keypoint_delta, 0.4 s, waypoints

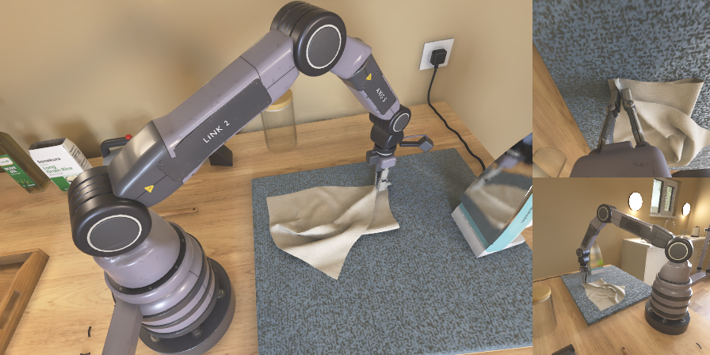R 190 600 526, 1 100 0, 18 0 -98, 4. Camera 651, -11 71 69, 99 15 0

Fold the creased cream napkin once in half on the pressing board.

R500504501498499514503500486
